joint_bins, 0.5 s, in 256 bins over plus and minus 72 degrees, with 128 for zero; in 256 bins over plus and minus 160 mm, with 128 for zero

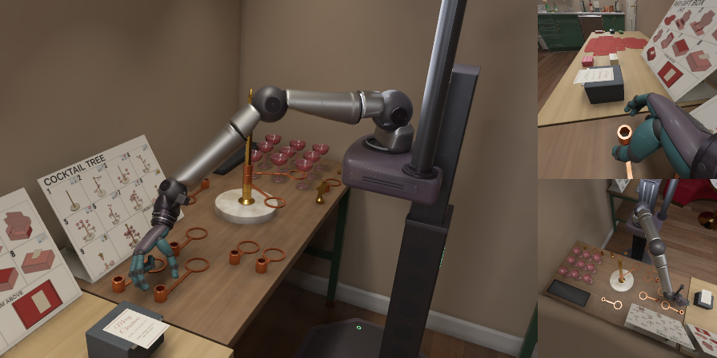R joints -34 88 14 44 52 41 -59, 466 550 59, -52 25 -82, 43 90 0, 67, tips 15 6 124, 24 88 125, 7 88 125, -10 41 66, -22 40 59. Torso joints 779. Base. Camera -151 1326 775, 37 -84 -41, -90 -42 6

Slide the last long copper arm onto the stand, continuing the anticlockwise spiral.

128 135 129 122 127 128 127 179 128 128 128 128 128 128 128 128 128 128 128 128 128 128 128 128 128 128 128
